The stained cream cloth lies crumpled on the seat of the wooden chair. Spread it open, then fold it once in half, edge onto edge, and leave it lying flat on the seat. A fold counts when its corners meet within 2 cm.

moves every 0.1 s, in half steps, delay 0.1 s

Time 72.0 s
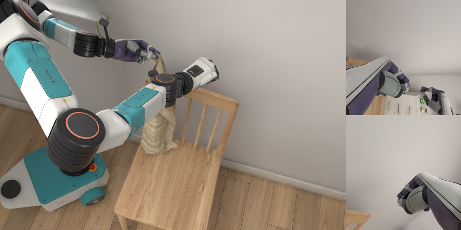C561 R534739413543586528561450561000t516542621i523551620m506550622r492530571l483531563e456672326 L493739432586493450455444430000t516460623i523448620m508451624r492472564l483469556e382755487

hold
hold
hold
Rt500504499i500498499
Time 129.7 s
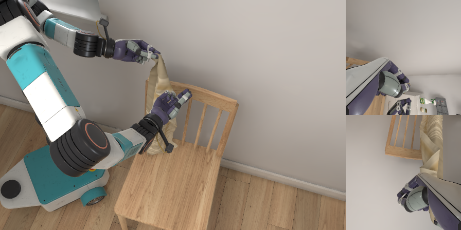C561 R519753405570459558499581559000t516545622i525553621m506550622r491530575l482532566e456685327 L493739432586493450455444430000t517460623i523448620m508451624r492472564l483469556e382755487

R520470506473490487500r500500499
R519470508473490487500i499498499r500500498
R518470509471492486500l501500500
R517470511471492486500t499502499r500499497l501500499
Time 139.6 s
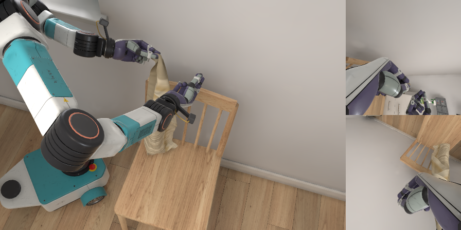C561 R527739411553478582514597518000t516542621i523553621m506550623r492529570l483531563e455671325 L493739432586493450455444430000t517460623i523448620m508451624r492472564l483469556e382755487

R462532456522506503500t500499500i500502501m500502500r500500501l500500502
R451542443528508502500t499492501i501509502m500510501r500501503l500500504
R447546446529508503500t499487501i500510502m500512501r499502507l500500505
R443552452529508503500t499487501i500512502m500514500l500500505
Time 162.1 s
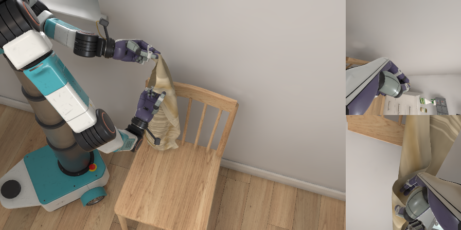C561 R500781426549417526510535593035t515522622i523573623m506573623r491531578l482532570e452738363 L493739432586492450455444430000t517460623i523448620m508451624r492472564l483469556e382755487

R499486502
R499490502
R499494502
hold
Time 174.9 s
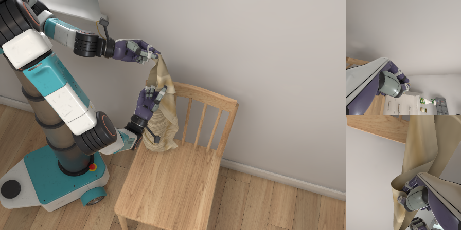C561 R500777426548417528510537592000t519547621i523560622m506548623r492529564l483531556e453734359 L493739432586492450455444430000t517460623i523448620m508451624r492472564l483469556e382755487

R506480458479494498500
R506478456479494498500
R506474456481494497500
R505472457481494497500
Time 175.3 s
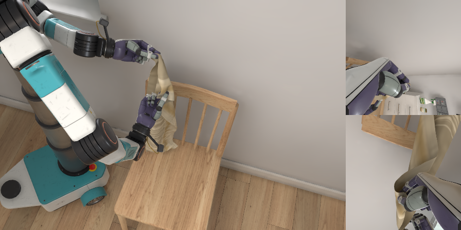C561 R502773417546422542507550586000t519547621i523560622m506548623r492529564l483531556e456724348 L493739432586492450455444430000t517460623i523448620m508451624r492472564l483469556e382755487

R505470460479494498500
R506466463479494498500
R506464466479494498500
R509462468479494498500
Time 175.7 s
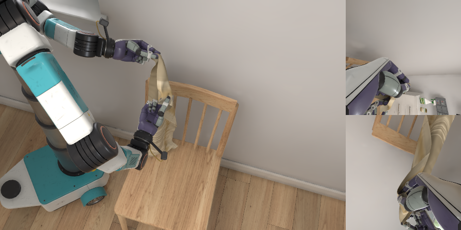C561 R503767408543429555504563578000t519547621i523561622m506547623r492529564l483531556e457710339 L493739432586492450455444430000t517460623i523448620m508451624r492472564l483469556e382755487

R512460472479494496500
R514458476479494496500
R518458481478494497500
R518456483478494497500
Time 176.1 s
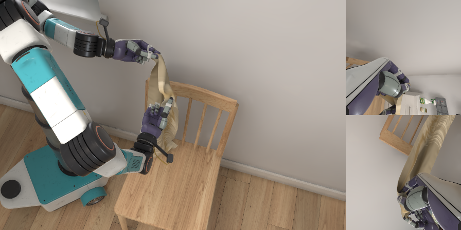C561 R505759402539438568503574567000t519547621i523561622m506547623r492529564l483531556e458696331 L493739432586492450455444430000t517460623i523448620m508451624r492472564l483469556e382755487

R521454487479496496500
R518454491479496496500
R516452494479494498500
R514454497479494498500
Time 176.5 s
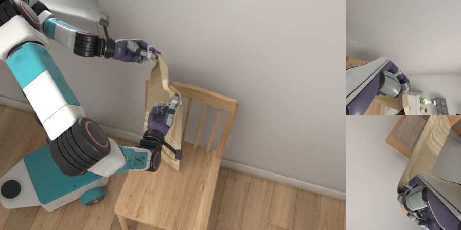C561 R509750400534449579503584554000t519547621i523561622m506547623r492529564l483531556e456682327 L493739432586492450455444430000t517460623i523448620m508451624r492472564l483469556e382755487

R513458499482494498500
R510466499485496497500
R508474498488498497500
R503486499t498514493
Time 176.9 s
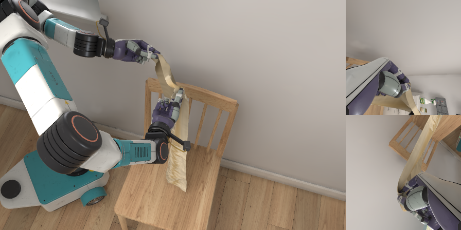C561 R512741400531460586502591541000t519547621i523561622m505546622r492529564l483531556e453671324 L493739432586492450455444430000t517460623i523448620m508451624r492472564l483469556e382755487

R500494500m500495497
hold
hold
hold
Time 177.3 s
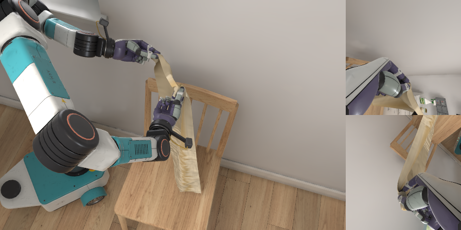C561 R513739400530462588503592539000t519549620i523562622m505541619r492529564l483531556e452669324 L493739432586493450455444430000t517460623i523448620m508451624r492472564l483469556e382755487

hold
hold
hold
hold
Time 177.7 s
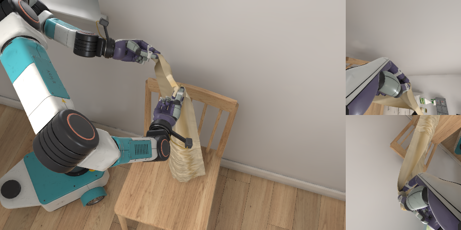C561 R513739400530462588503592539000t519549620i523562622m505541619r492529564l483531556e453669324 L493739432586493450455444430000t517460623i523448620m508451624r492472564l483469556e382755487

hold
hold
hold
hold
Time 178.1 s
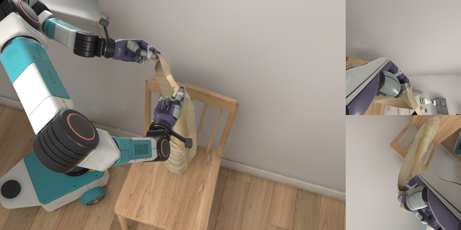C561 R512739400530462587503592539000t519549620i523562622m505541619r492529564l483531556e453669324 L493739432586493450455444430000t517460623i523448620m508451624r492472564l483469556e382755487

hold
hold
hold
hold
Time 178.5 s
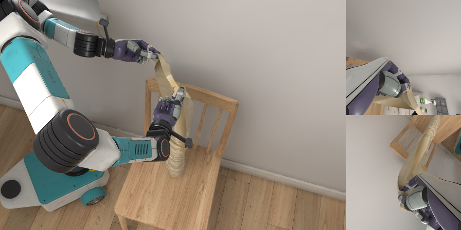C561 R512739400530462587503592539000t519549620i523562622m505541619r492529564l483531556e453669324 L493739432586493450455444430000t517460623i523448620m508451624r492472564l483469556e382755487

hold
hold
hold
hold
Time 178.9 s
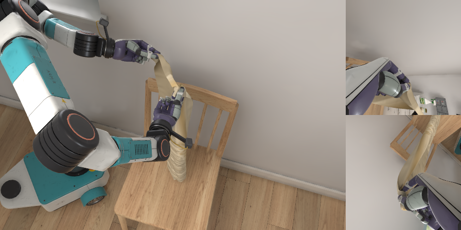C561 R512739400530462587503592539000t519549620i523562622m505541619r492529564l483531556e453669324 L493739432586493450455444430000t517460623i523448620m508451624r492472564l483469556e382755487

hold
hold
hold
hold
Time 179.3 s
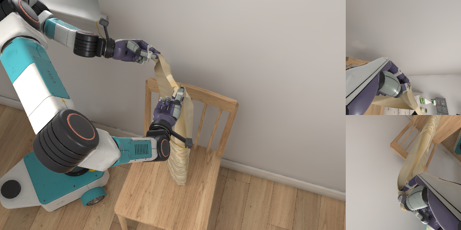C561 R513739400530462587503592539000t519549620i523562622m505541619r492529564l483531556e453669324 L493739432586493450455444430000t517460623i523448620m508451624r492472564l483469556e382755487

hold
hold
hold
hold
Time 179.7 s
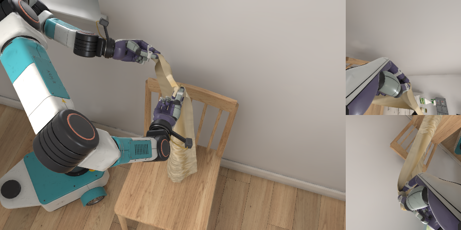C561 R513739400530462587503592539000t519549620i523562622m505541619r492529564l483531556e453669324 L493739432586493450455444430000t517460623i523448620m508451624r492472564l483469556e382755487

hold
hold
hold
hold
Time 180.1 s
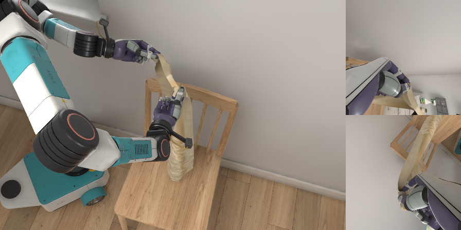C561 R513739400530462587503592539000t519549620i523562622m505541619r492529564l483531556e453669324 L493739432586493450455444430000t517460623i523448620m508451624r492472564l483469556e382755487

hold
hold
hold
hold
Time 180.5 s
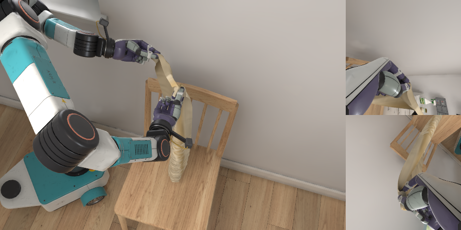C561 R513739400530462587503592539000t519549620i523562622m505541619r492529564l483531556e453669324 L493739432586493450455444430000t517460623i523448620m508451624r492472564l483469556e382755487

hold
hold
hold
hold
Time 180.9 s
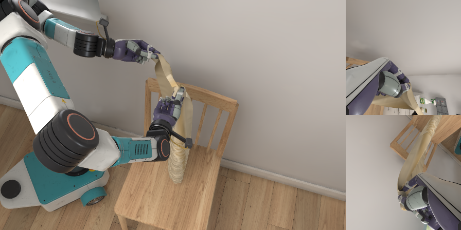C561 R513739400530462587503592539000t519549620i523562622m505541619r492529564l483531556e453669324 L493739432586493450455444430000t517460623i523448620m508451624r492472564l483469556e382755487

hold
hold
hold
hold
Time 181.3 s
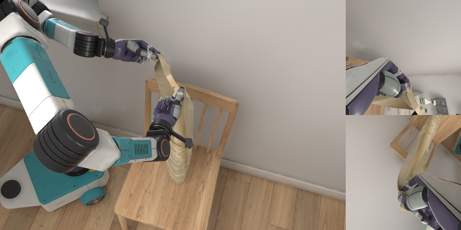C561 R513739400530462587503592539000t519549620i523562622m505541619r492529564l483531556e453669324 L493739432586493450455444430000t517460623i523448620m508451624r492472564l483469556e382755487

hold
hold
hold
hold
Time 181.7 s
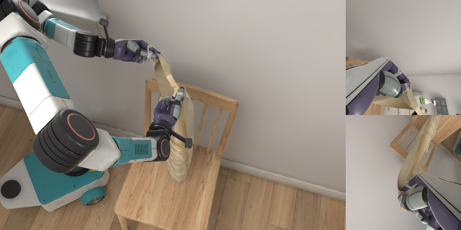C561 R513739400530462587503592539000t519549620i523562622m505541619r492529564l483531556e453669324 L493739432586493450455444430000t517460623i523448620m508451624r492472564l483469556e382755487

hold
hold
hold
hold
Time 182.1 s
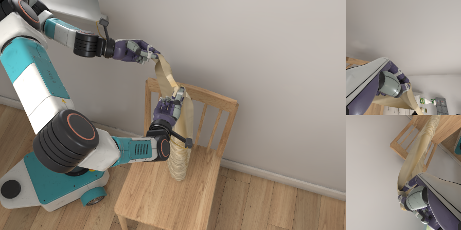C561 R513739400530462587503592539000t519549620i523562622m505541619r492529564l483531556e453669324 L493739432586493450455444430000t517460623i523448620m508451624r492472564l483469556e382755487

hold
hold
hold
hold
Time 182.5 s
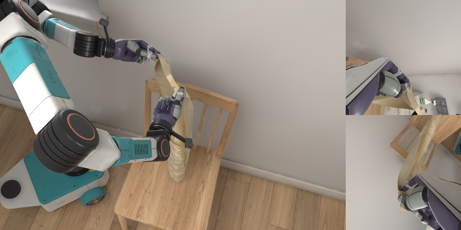C561 R513739400530462587503592539000t519549620i523562622m505541619r492529564l483531556e453669324 L493739432586493450455444430000t517460623i523448620m508451624r492472564l483469556e382755487

hold
hold
hold
hold
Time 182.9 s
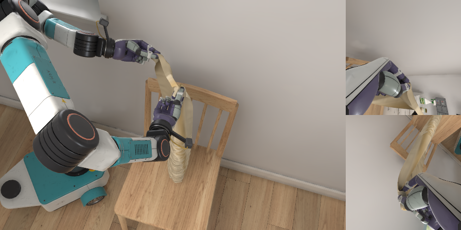C561 R513739400530462587503592539000t519549620i523562622m505541619r492529564l483531556e453669324 L493739432586493450455444430000t517460623i523448620m508451624r492472564l483469556e382755487

hold
hold
hold
hold
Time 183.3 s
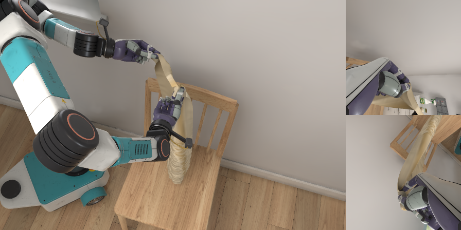C561 R513739400530462587503592539000t519549620i523562622m505541619r492529564l483531556e453669324 L493739432586493450455444430000t517460623i523448620m508451624r492472564l483469556e382755487

hold
hold
hold
hold
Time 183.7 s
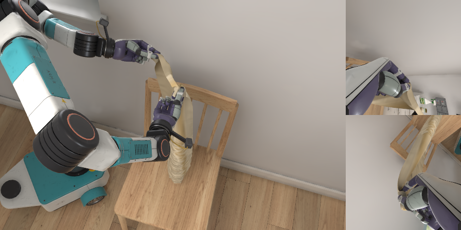C561 R513739400530462587503592539000t519549620i523562622m505541619r492529564l483531556e453669324 L493739432586493450455444430000t517460623i523448620m508451624r492472564l483469556e382755487

hold
hold
hold
hold
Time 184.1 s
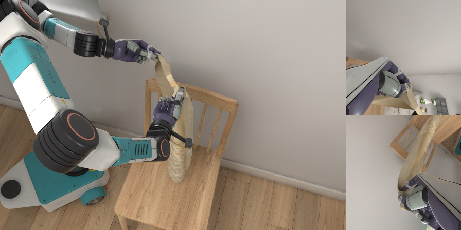C561 R513739400530462587503592539000t519549620i523562622m505541619r492529564l483531556e453669324 L493739432586493450455444430000t517460623i523448620m508451624r492472564l483469556e382755487

hold
hold
hold
hold
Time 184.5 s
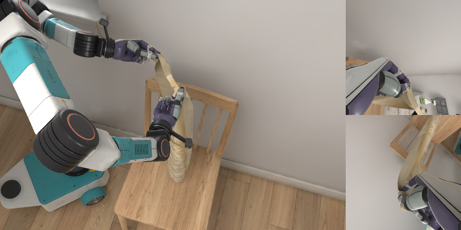C561 R513739400530462587503592539000t519549620i523562622m505541619r492529564l483531556e453669324 L493739432586493450455444430000t517460623i523448620m508451624r492472564l483469556e382755487

hold
hold
hold
hold
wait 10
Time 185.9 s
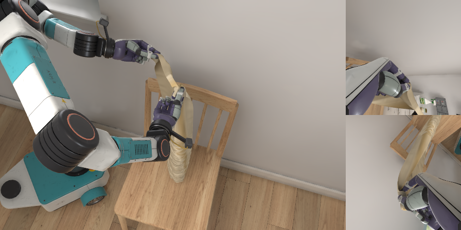C561 R513739400530462587503592539000t519549620i523562622m505541619r492529564l483531556e453669324 L493739432586493450455444430000t517460623i523448620m508451624r492472564l483469556e382755487

hold
hold
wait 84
R497504501
R496510502t498506496i499496499m501502500r500500501l500500502
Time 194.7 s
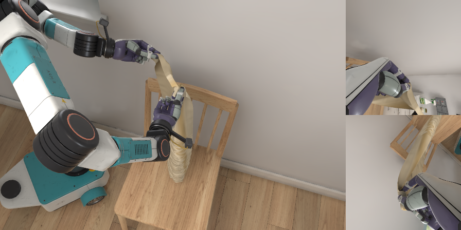C561 R512739400530462588503592539000t519549620i523562622m505541619r492529564l483531556e453669324 L493739432586493450455444430000t517460623i523448620m508451624r492472564l483469556e382755487

R493514503t497488501i500506501m501516504r500499505l500500507
R493516500t497474503i501515501m501533504r499501510l500501508
R493516493502502504500t496467503i501517500m501539504r499501508l500501508
R491514484504504508500t497470501m501527500
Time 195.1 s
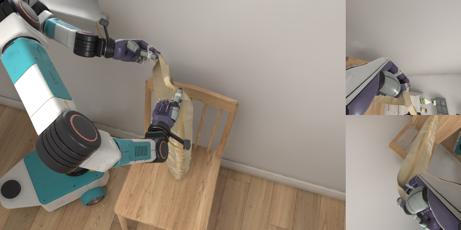C561 R511743400530462587502592539017t517535622i524572623m506563623r492529571l482531563e453671324 L493739432586493450455444430000t517460623i523448620m508451624r492472564l483469556e382755487

R487514469509506511500t499485500m501511499r500501503
R487514455515508517500t499495499r500501503l500501502
R485514447516510523500r500501503l500501502
R482518445518512524500t500501500l500501504
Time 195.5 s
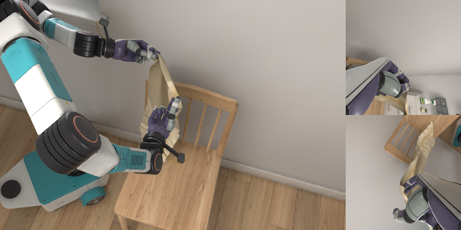C561 R509746392539459582494588547051t515514622i524580623m507581623r492530576l482532567e453672324 L493739432586493450455444430000t517460623i523448620m508451624r492472564l483469556e382755487

R475528452519514525500
R470540463520514523500l500500503
R460556478520514523500l500500501
R448572492518514524500l500500501
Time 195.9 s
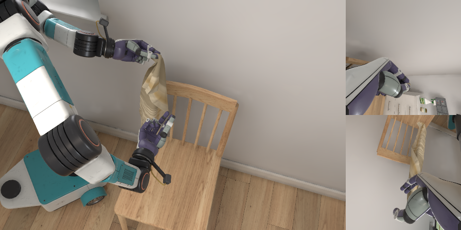C561 R504753381555457571484578560050t515515622i524580623m507581623r491531578l482533570e453676324 L493739432586493450455444430000t517460623i523448620m508451624r492472564l483469556e382755487

R445578499518514524500
R443580503520514523500
R443582503519516525500
R443582503519516525500e495580526
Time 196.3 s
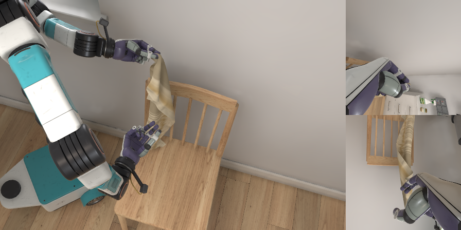C561 R492771381570459558478565573050t515515622i524580623m507581623r491531578l482532570e454690327 L493739432586493450455444430000t517460623i523448620m508451624r492472564l483469556e382755487

R444580508519516525500
R450578517519514522500
R454574529519516522500
R461570544519516522500
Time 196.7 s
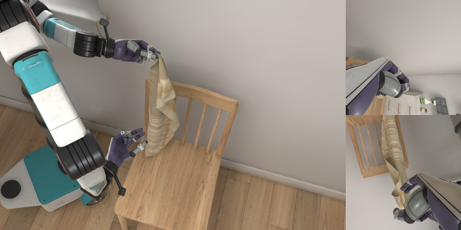C561 R481789383583465544476549584050t515515622i524580623m507581623r491531578l482532570e451709333 L493739432586493450455444430000t517460623i523448620m508451624r492472564l483469556e382755487

R467566557519516522500
R472564568517516521500
R473560569517514521500
R475556565517514518500
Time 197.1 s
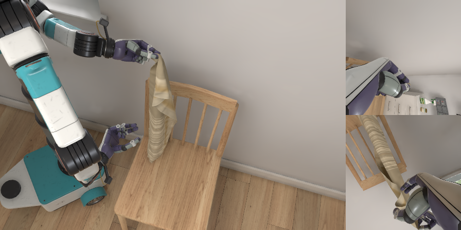C561 R475804395592474529480533592050t515515622i524580623m507581623r491531578l482532570e445725342 L493739432586493450455444430000t517460623i523448620m508451624r492472564l483469556e382755487

R477552559515512517500
R481546554513512516500
R483544551513512516500
R481544550513510516500
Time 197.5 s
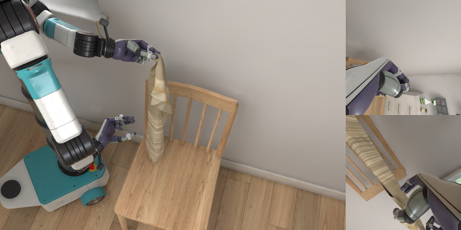C561 R470816407597483517486519597050t515515622i524580623m507581623r491531578l482532570e439738353 L493739432586493450455444430000t517460623i523448620m508451624r492472564l483469556e382755487

R482540548512510515500
R484538545510510514500
R486532539509508511500
R488524528507506507500
